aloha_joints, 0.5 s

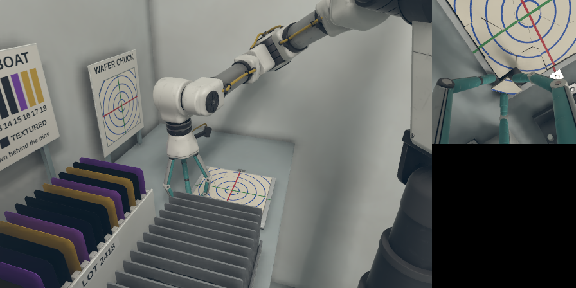R joints 12 64 -38 123 58 -89 -42, 369 -357 823, -9 -1 -100, 4 100 -1, 35, tips 0 -24 200, 20 12 199, -21 12 200. Torso joints 459. Base. Camera 458 304 1337, -21 -86 -47, -97 23 1
[0.202, 1.110, -0.664, 2.145, 1.008, -1.556, -0.729, 0.20, 0.000, -0.024, 0.200, 0.020, 0.012, 0.199, -0.021, 0.012, 0.200, 0.459, 0.000, 0.000, 0.000]

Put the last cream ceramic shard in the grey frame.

[0.332, 1.023, -0.703, 2.031, 1.149, -1.761, -0.764, 0.20, 0.000, -0.024, 0.200, 0.020, 0.012, 0.199, -0.020, 0.011, 0.200, 0.459, 0.000, 0.000, 0.000]
